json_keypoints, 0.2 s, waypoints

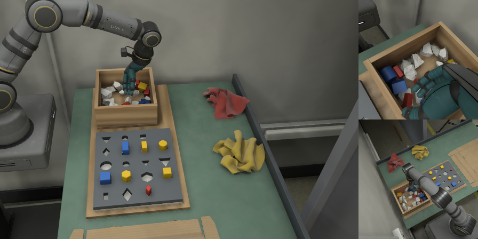R 440 115 145, -16 -56 -81, -31 81 -50, 27, tips 12 19 105, 18 59 105, 4 59 105. Base. Camera 421 -851 897, 15 72 -67, 99 -16 5
{"arm": {"points": [458.4, 182.4, 242.2, 447.1, 95.9, 156.6, 432.4, 133.7, 133.1], "thumb": [12.5, 19.5, 104.6], "index": [17.6, 59.1, 105.1], "middle": [3.8, 58.9, 105.3]}, "base": [0.0, 0.0, 0.000]}

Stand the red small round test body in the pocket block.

{"arm": {"points": [428.8, 197.8, 243.5, 443.4, 124.3, 147.0, 417.8, 157.9, 128.5], "thumb": [12.4, 19.8, 104.6], "index": [17.6, 58.4, 105.6], "middle": [3.7, 59.3, 104.3]}}
